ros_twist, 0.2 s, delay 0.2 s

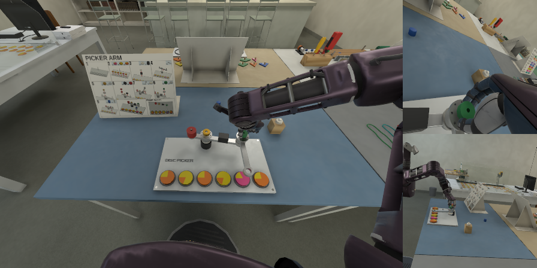R 467 -81 128, 0 1 -100, 80 -59 -1, 22, tips 11 22 104, 20 56 105, 5 56 105, -9 36 47, -18 35 43. Base. Camera 125 12 512, 62 12 -78, 19 -98 0

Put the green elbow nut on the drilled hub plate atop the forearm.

twist: {linear: {x: 0.001, y: -0.002, z: 0.003}, angular: {x: 0.01, y: -0.03, z: -1.49}}
gripper: {position: 0.007}
thumb: {thumb_x: -0.005, thumb_y: -0.037, thumb_z: 0.011}
index: {index_x: 0.005, index_y: 0.018, index_z: 0.002}
middle: {middle_x: 0.001, middle_y: 0.021, middle_z: 0.007}
ring: {ring_x: 0.000, ring_y: 0.000, ring_z: 0.000}
little: {little_x: 0.000, little_y: 0.000, little_z: 0.000}
cmd_vel: {linear: {x: 0.000, y: 0.000}, angular: {z: 0.00}}
